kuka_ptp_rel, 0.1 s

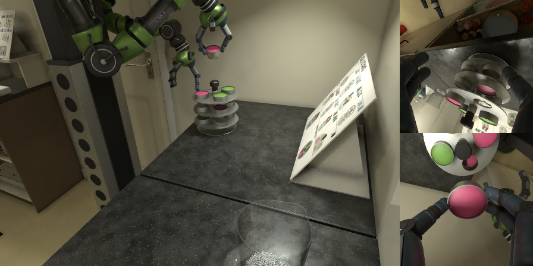R joints -44 8 121 2 -87 -154, 382 135 1161, -16 27 -95, -90 -43 3, 44, tips 0 -30 145, 12 31 146, -12 31 146. L joints 8 -50 134 -3 -56 -115, 233 170 1001, 19 -52 -83, 50 78 -37, 101, tips 0 59 146, 12 -58 147, -12 -58 147. Torso joints 814. Base. Camera 771 -762 1353, -41 78 -48, 90 43 -7

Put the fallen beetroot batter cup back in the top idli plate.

R: PTP_REL {A1 -2.65, A2 0.03, A3 -0.47, A4 -3.33, A5 -0.10, A6 -0.48}
R: GRIP(29.5)
L: PTP_REL {A1 0.54, A2 0.53, A3 -0.79, A4 -1.46, A5 1.47, A6 -2.98}
L: GRIP(104.5)
